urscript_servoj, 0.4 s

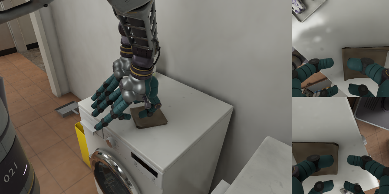R joints -23 75 24 88 -48 44 -122, 495 344 905, -13 11 -99, -95 -31 9, 33, tips 0 -32 207, 37 162 209, 0 30 210, -37 164 206. L joints 17 39 -24 117 9 22 147, 465 454 904, -5 -14 -99, 98 17 -7, 34, tips 0 32 207, 37 -164 206, 0 -30 211, -37 -162 209. Torso joints 236. Camera 541 -377 1506, 0 83 -56, 100 0 0
servoj([-0.3949, 1.3165, 0.4253, 1.5349, -0.8318, 0.7740, -2.1348]) # right
rq_move(213) # right
set_thumb([0.000, -0.032, 0.207]) # right
set_index([0.037, 0.162, 0.209]) # right
set_middle([0.000, 0.030, 0.210]) # right
set_ring([-0.037, 0.164, 0.206]) # right
servoj([0.2982, 0.6747, -0.4123, 2.0461, 0.1587, 0.3799, 2.5687]) # left
rq_move(213) # left
set_thumb([0.000, 0.032, 0.207]) # left
set_index([0.037, -0.164, 0.206]) # left
set_middle([0.000, -0.030, 0.211]) # left
set_ring([-0.037, -0.162, 0.209]) # left
set_torso([0.236])

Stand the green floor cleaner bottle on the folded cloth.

servoj([-0.4247, 1.1746, 0.3534, 1.6684, -0.8282, 0.7508, -1.9362]) # right
rq_move(212) # right
set_thumb([0.000, -0.033, 0.208]) # right
set_index([0.037, 0.165, 0.205]) # right
servoj([0.2324, 0.5180, -0.4435, 2.0966, -0.0759, 0.4402, 2.3821]) # left
rq_move(212) # left
set_thumb([0.000, 0.033, 0.208]) # left
set_index([0.037, -0.164, 0.207]) # left
set_middle([0.000, -0.030, 0.210]) # left
set_ring([-0.037, -0.165, 0.206]) # left
